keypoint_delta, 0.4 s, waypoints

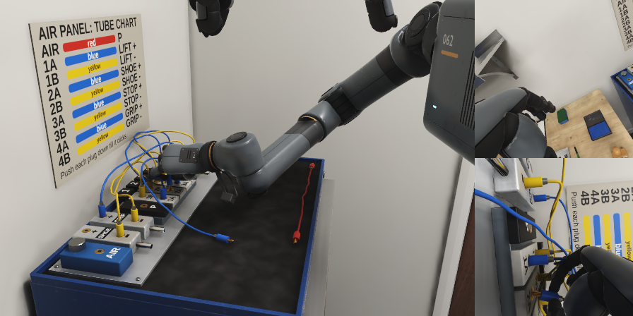R -160 390 920, -37 61 70, -92 -33 -20, 0, tips 17 35 108, 25 57 109, 6 45 63, -14 43 57. L 42 11 320, 0 100 0, 100 0 -1, 96, tips 17 13 122, 29 -106 123, 6 -107 125, -18 -107 121. Base. Camera 453, 0 35 94, 100 0 0

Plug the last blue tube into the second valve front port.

R501502496500500499500500499t502506498i499495497m500500501r500500500 L500500500 B500500500
